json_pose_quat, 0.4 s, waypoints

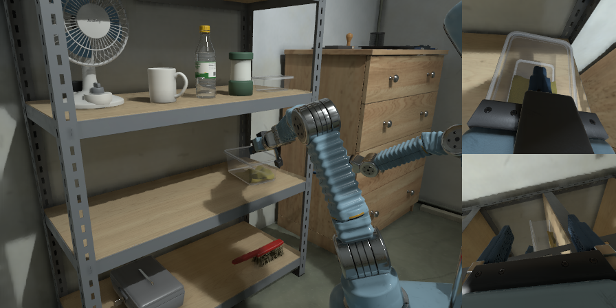R 661 222 510, 58 80 -12, -7 -10 -99, 94. L 609 488 560, 73 48 -49, 55 -83 0, 0. Camera -692 465 942, 95 8 -29, 8 -100 0
{"right": {"position": [0.661, 0.222, 0.510], "rotation": [0.630, -0.713, 0.232, -0.203], "gripper": 0.094}, "left": {"position": [0.609, 0.488, 0.560], "rotation": [0.145, -0.825, -0.251, -0.485], "gripper": 0.000}}

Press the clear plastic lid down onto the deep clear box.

{"left": {"position": [0.587, 0.474, 0.581], "rotation": [0.154, -0.817, -0.250, -0.495]}}
